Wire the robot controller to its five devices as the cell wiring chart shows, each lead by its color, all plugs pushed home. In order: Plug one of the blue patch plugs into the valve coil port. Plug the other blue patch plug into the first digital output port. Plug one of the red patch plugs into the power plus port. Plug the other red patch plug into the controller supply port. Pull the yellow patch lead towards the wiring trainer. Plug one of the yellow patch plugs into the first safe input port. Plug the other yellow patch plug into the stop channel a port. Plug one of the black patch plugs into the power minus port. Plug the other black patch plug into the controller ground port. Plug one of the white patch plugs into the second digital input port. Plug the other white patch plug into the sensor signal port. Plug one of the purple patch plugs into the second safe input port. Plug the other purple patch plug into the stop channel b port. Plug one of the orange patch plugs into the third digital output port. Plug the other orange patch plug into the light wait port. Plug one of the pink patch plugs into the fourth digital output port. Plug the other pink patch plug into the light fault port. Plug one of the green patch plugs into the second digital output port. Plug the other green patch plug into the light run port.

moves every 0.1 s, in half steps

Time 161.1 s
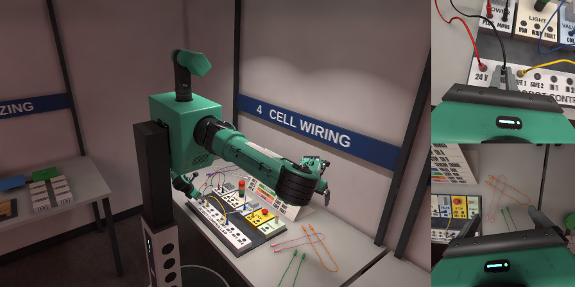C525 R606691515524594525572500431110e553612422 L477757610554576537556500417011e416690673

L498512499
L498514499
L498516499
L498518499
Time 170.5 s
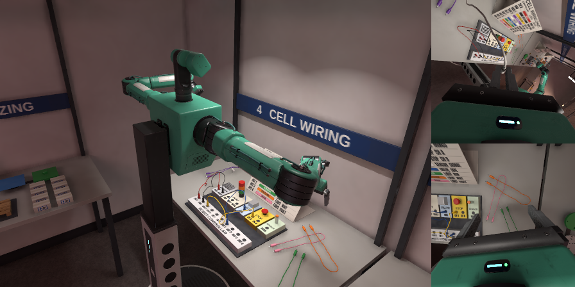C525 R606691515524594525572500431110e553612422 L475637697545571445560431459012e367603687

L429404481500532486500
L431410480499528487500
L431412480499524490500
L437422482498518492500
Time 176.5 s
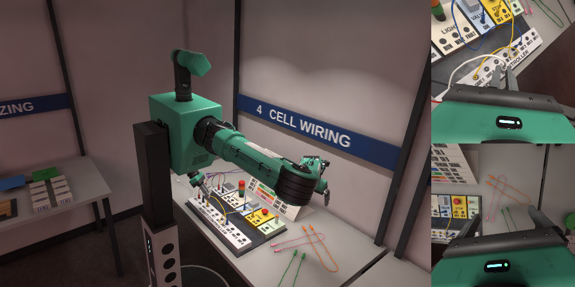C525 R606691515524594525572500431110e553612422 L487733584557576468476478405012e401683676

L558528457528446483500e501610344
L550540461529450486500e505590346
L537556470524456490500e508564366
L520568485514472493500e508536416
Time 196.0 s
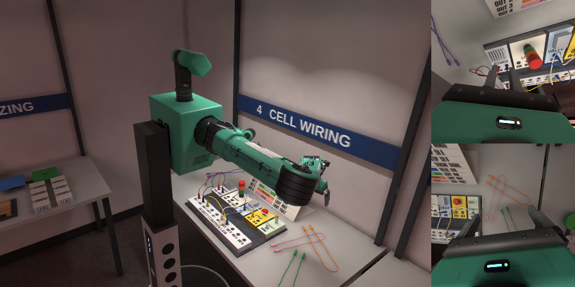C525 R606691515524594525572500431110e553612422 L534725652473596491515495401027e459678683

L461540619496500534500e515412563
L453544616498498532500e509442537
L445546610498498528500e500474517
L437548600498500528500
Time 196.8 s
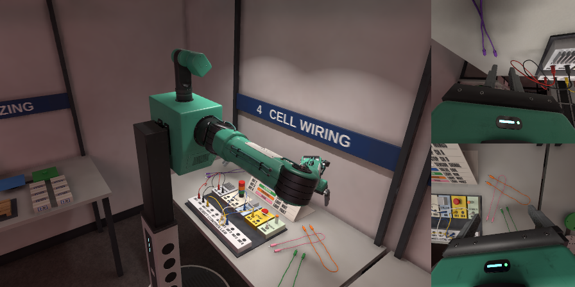C525 R606691515524594525572500431110e553612421 L508747697436575487518498402027e460666692

L425556568500502517500
L433552553502500511500
L444546537501500506500
L454538525e498508496
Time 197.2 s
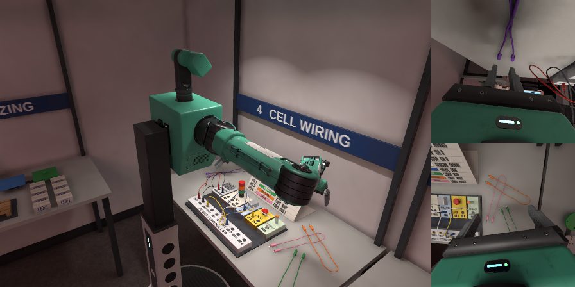C525 R606691515524594525572500431110e553612421 L495758708430570487518499402027e459669690

L468532512
L479522503
L488512499
L496502499
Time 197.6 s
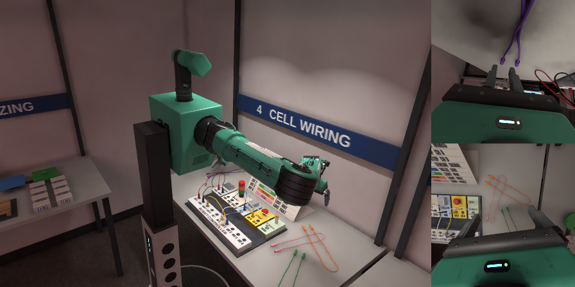C525 R606691515524594525572500431110e553612421 L491762709430570487518500402027e458670689

hold
hold
L478504497500502500500
L460512495
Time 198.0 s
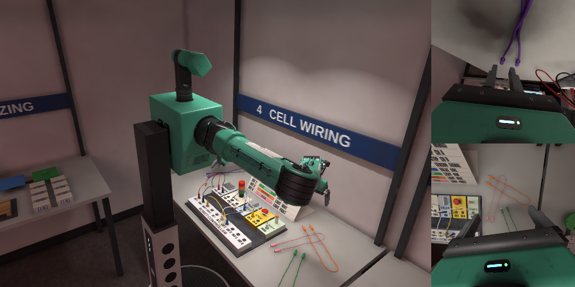C525 R606691515524594525572500431110e553612421 L489763709430570488517500401027e456670690

L454522493501502498500
L460530492
L473530497
L487526498500502500500
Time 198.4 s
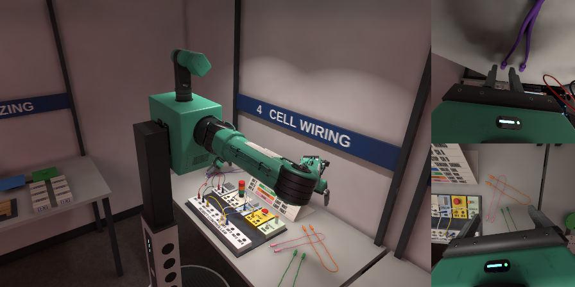C525 R606691515524594525572500431110e553612421 L482769708430571489516500401027e451672690

L497516498
L498510499500500500473
L497504501
hold
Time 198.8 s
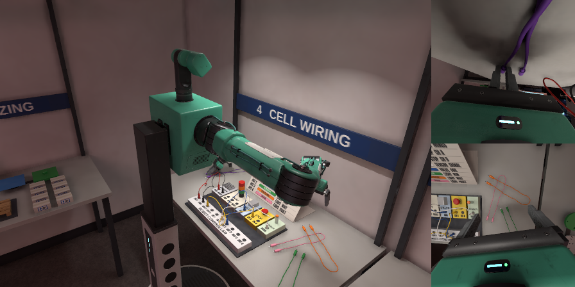C525 R606691515524594525572500431110e553612421 L482771707430571489515500401011e452674688

hold
hold
hold
L494482494
L495458487
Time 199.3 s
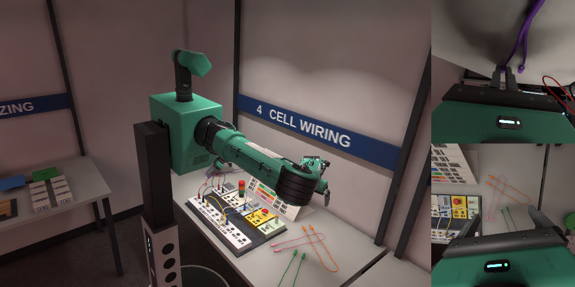C525 R606691515524594525572500431110e553612422 L482770707430571489515500401011e451673689

L495434472
L496416452499500497500e450462534
L499412430503498492500e442458533
L503412413506498484500
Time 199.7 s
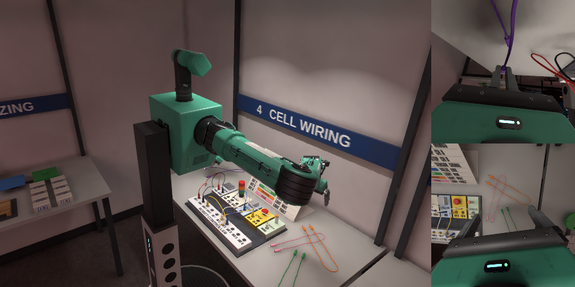C525 R606691515524594525572500431110e553612421 L481751694434575491515502401011e439665697

L508418402507498476500
L510422396509498472500
L513428391510498468500
L518434387510496463500
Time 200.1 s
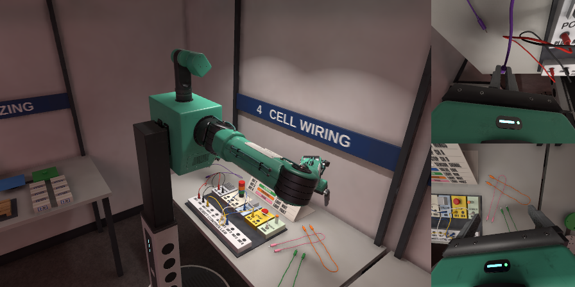C525 R606691515524594525572500431110e553612421 L484735672453588497517506402011e426659700

L528442384512496460500
L535454384512496457500
L543464382512496453500
L548472383512496450500e529538479
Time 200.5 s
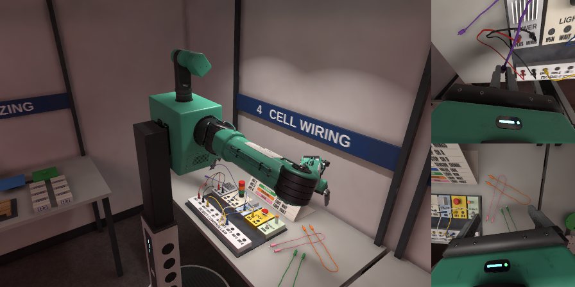C525 R606691515524594525572500431110e553612422 L492725646485599506522509403011e425662698

L548484385513498448500e536550471
L546492389514498447500
L535498391511496447500
L521502398509496451500
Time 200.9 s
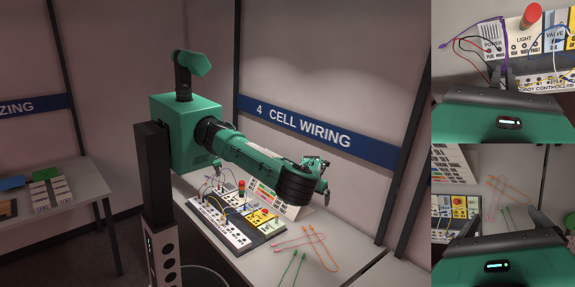C525 R606691515524594525572500431110e553612422 L501724625518597514527509404011e432676689

L503508406509498455500
L489512416509498458500e492556444
L475518418508498460500e481550446
L464526420507500461500e470548444
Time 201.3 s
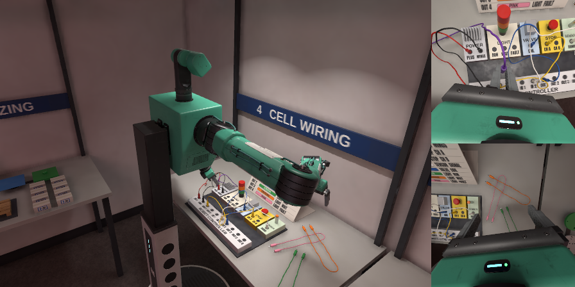C525 R606691515524594525572500431110e553612422 L499727605548586520532505405011e431689676

L455536424506500463500e459542443
L450546428506500466500e458536445
L449560439504500476500e466526453
L457572457501500488500e476518467
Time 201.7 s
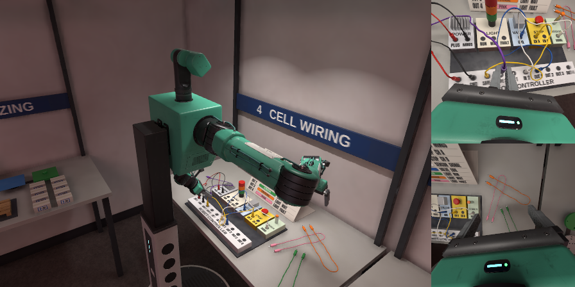C525 R606691515524594525572500431110e553612422 L488739588567571523533500406011e422697664

L476572479e489510481
L492562494e498506492
L501542503
L504524508
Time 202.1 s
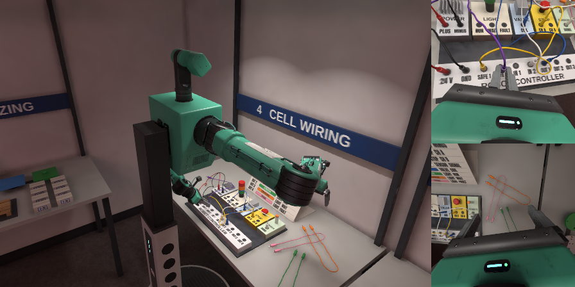C525 R606691515524594525572500431110e553612422 L487751587567570523533500405011e421699661

L510512509
L514510512
L513508509
L510504507
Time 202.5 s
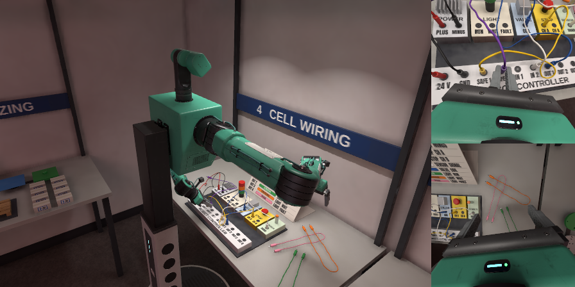C525 R606691515524594525572500431110e553612422 L490753589567570523533500405011e422699662

L507502504
L501502503
hold
hold
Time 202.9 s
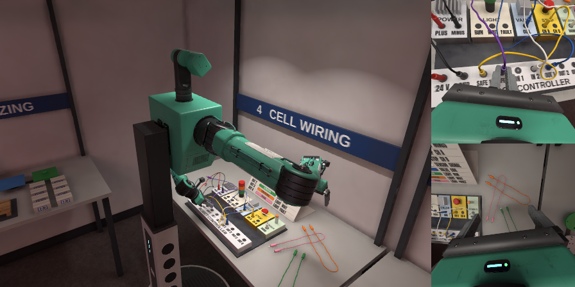C525 R606691515524594525572500431110e553612422 L491754589567570523533500405011e422698662

hold
L500502500
L502506501
L501508503
